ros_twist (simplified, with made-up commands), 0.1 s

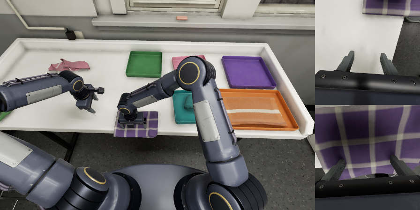R 393 127 16, 0 0 -100, -2 -100 0, 108. L 469 328 110, 18 -1 -98, -98 4 -18, 61. Base. Head 0 56. Camera 44 2 747, 56 0 -83, 0 -100 0

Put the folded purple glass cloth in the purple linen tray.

right_twist: {linear: {x: 0.000, y: 0.000, z: 0.000}, angular: {x: 0.00, y: 0.00, z: 0.00}}
right_gripper: {position: 0.108}
left_twist: {linear: {x: 0.000, y: 0.000, z: 0.000}, angular: {x: 0.00, y: 0.00, z: 0.00}}
left_gripper: {position: 0.061}
cmd_vel: {linear: {x: 0.000, y: 0.000}, angular: {z: 0.00}}
head: {pan: 0.00, tilt: 0.00}
